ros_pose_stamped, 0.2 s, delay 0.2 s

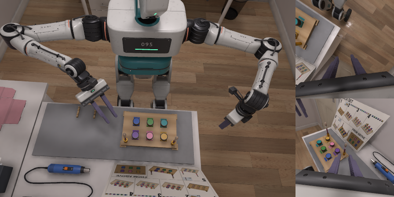R 414 -156 185, 53 47 -71, 66 -75 0, 32. L 420 388 129, 0 0 -100, -61 80 0, 49. Base. Camera 706 -35 989, -43 5 -90, 2 100 5
right_pose: {position: {x: 0.4139, y: -0.1564, z: 0.1847}, orientation: {x: -0.864, y: -0.326, z: -0.358, w: 0.137}}
right_gripper: {position: 0.0316}
left_pose: {position: {x: 0.4200, y: 0.3883, z: 0.1288}, orientation: {x: -0.319, y: 0.948, z: -0.002, w: 0.001}}
left_gripper: {position: 0.0488}
base: {forward: 0.0000, left: 0.0000, turn_left: 0.000}

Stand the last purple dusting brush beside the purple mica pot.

finished: true
